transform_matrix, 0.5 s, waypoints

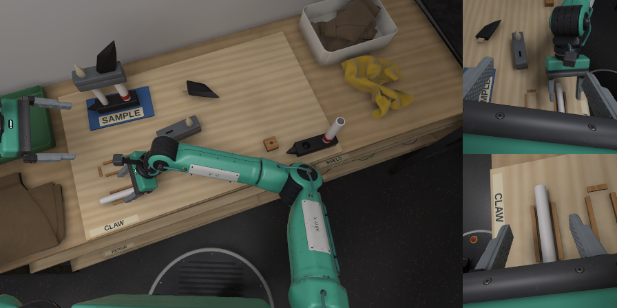R 422 231 91, -27 66 -70, 93 37 0, 70. L 487 292 347, 23 -76 -61, -97 -20 -12, 110. Base. Camera 213 -83 1002, 33 1 -94, 3 -100 0
right matrix: -0.259 0.928 -0.268 0.422 0.654 0.373 0.658 0.231 0.710 -0.005 -0.704 0.091; gripper: 0.070
left matrix: 0.032 -0.972 0.234 0.487 -0.622 -0.203 -0.756 0.292 0.782 -0.121 -0.611 0.347; gripper: 0.110
base: 0.000 0.000 0.000

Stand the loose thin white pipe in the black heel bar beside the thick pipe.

right matrix: -0.259 0.933 -0.251 0.419 0.656 0.361 0.663 0.244 0.709 0.008 -0.705 0.061; gripper: 0.035
left matrix: 0.033 -0.972 0.234 0.487 -0.621 -0.203 -0.757 0.292 0.783 -0.120 -0.610 0.346
